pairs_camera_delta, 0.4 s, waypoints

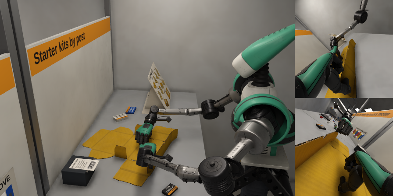R -17 272 1432, -16 99 4, -36 -2 -93, 7, tips 13 17 107, 20 35 72, 6 44 74, -10 40 66, -21 39 60. L 24 292 1265, 6 68 73, -12 73 -67, 8, tips 17 -16 107, 20 -35 72, 6 -43 74, -10 -40 66, -21 -39 60. Base. Camera 809, 0 -92 -38

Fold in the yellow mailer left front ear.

R: position x=+2 y=+14 z=+4 rotation rx=-2.0 ry=+0.0 rz=-0.3 grip=+1 thumb thumb_x=+4 thumb_y=+0 thumb_z=+0 index index_x=+0 index_y=+0 index_z=+0 middle middle_x=+0 middle_y=+0 middle_z=+0 ring ring_x=+0 ring_y=+0 ring_z=+0 little little_x=+0 little_y=-1 little_z=+0 | L: position x=-29 y=-23 z=+46 rotation rx=-0.2 ry=-0.2 rz=-0.1 thumb thumb_x=-1 thumb_y=+0 thumb_z=+0 index index_x=+0 index_y=+0 index_z=+1 middle middle_x=+0 middle_y=+0 middle_z=+0 ring ring_x=+0 ring_y=+0 ring_z=+0 little little_x=+0 little_y=+0 little_z=+0 | base forward=+0 left=+0 turn_left=+0.0
